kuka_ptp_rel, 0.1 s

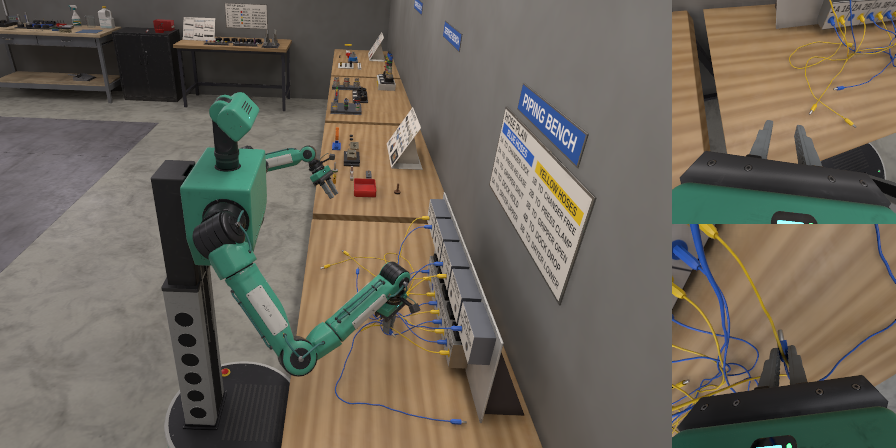R joints 35 23 -32 99 41 -115 76, 577 -191 112, -1 3 -100, -61 -79 -2, 13. L joints -45 50 55 121 86 -71 -30, 382 554 217, 56 -27 -79, -44 -90 0, 33. Torso joints 732. Base. Camera 387 -1402 1184, 1 87 -50, 100 1 3

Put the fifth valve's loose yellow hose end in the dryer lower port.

R: PTP_REL {A1 2.58, A2 1.56, A3 -4.55, A4 2.71, A5 -1.70, A6 1.35, A7 2.76}
R: GRIP(0.0)
L: PTP_REL {A1 0.01, A2 -0.02, A3 -0.12, A4 -0.06, A5 -0.05, A6 0.09, A7 -0.07}
SET_torso({t1 0.8})
